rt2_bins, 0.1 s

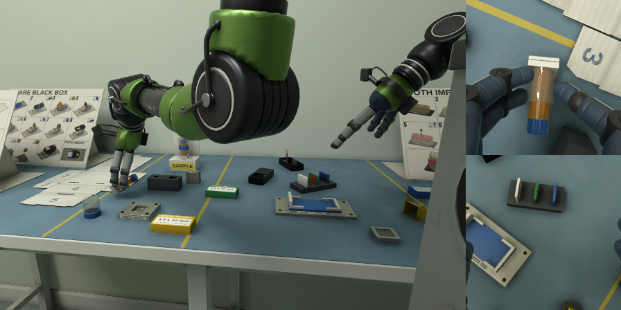R 406 5 164, 50 30 -81, 63 -77 10, 126, tips 0 -75 146, 12 74 147, -12 74 147. L 392 576 45, -6 25 -97, 97 25 0, 19, tips 0 18 145, 12 -17 146, -12 -20 146. Camera -231 228 279, 96 10 -25, 10 -100 0

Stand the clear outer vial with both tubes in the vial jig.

0 128 128 128 128 128 128 0 128 128 128 128 128 128 128 128 128 128 128 128 115 125 130 247 128 128 128 128 128 128 128 128 128
